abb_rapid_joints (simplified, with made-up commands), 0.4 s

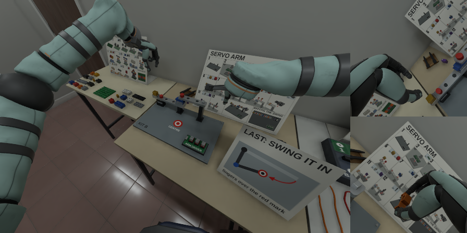R joints 121 57 -97 108 -149 90 -102, 612 -121 972, 23 0 -97, 93 -30 22, 20, tips 13 16 105, 12 59 105, 5 38 53. L joints 101 57 -55 69 111 -87 32, 688 191 1055, 3 0 -100, -88 48 -3, 18, tips 13 -18 104, 13 -61 105, 5 -37 62. Torso joints 154. Base. Head 9 32. Camera 212 14 1265, 68 13 -72, 15 -99 -4
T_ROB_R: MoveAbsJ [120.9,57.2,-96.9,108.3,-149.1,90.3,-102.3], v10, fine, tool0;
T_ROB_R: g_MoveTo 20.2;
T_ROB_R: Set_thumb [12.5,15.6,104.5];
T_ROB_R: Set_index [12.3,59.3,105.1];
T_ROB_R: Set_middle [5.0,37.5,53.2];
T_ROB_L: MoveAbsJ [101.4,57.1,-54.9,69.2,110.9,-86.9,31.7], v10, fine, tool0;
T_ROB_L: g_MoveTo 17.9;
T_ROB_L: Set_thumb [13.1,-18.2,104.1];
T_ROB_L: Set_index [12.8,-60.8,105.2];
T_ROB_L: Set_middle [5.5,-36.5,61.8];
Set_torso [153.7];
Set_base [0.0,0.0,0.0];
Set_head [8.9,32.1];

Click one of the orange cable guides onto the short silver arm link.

T_ROB_R: MoveAbsJ [123.2,35.5,-97.3,88.9,-147.0,94.0,-100.1], v300, fine, tool0;
T_ROB_R: g_MoveTo 5.3;
T_ROB_R: Set_thumb [12.8,27.4,102.6];
T_ROB_R: Set_index [13.8,48.1,102.5];
T_ROB_R: Set_middle [5.0,37.1,53.4];
T_ROB_L: MoveAbsJ [101.4,57.1,-54.9,69.3,110.9,-86.9,31.8], v10, fine, tool0;
T_ROB_L: g_MoveTo 17.8;
T_ROB_L: Set_thumb [13.3,-18.7,104.1];
T_ROB_L: Set_index [12.7,-59.9,105.2];
T_ROB_L: Set_middle [5.5,-36.5,61.2];
Set_base [0.1,-0.1,0.0];
Set_head [8.8,32.2];
